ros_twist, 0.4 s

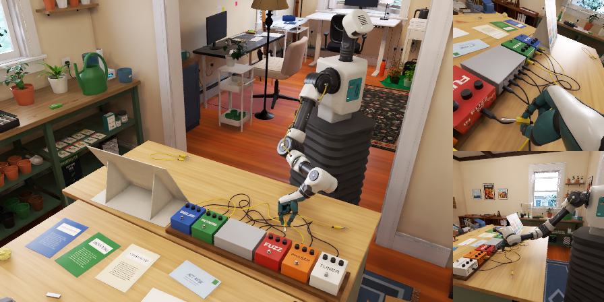R 357 -599 66, 24 -26 -94, -81 -58 -4, 1, tips 13 34 124, 18 55 126, 6 45 62, -10 42 56, -22 42 51. Base. Camera 1299 -1405 1051, -76 43 -48, 49 87 0

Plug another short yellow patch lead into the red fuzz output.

twist: {linear: {x: 0.016, y: -0.062, z: -0.030}, angular: {x: 0.03, y: -0.04, z: -0.48}}
gripper: {position: 0.000}
thumb: {thumb_x: 0.004, thumb_y: 0.002, thumb_z: 0.001}
index: {index_x: 0.000, index_y: 0.000, index_z: 0.000}
middle: {middle_x: 0.000, middle_y: 0.000, middle_z: 0.000}
ring: {ring_x: 0.000, ring_y: 0.000, ring_z: 0.000}
little: {little_x: 0.000, little_y: 0.000, little_z: 0.000}
cmd_vel: {linear: {x: 0.000, y: 0.000}, angular: {z: 0.000}}
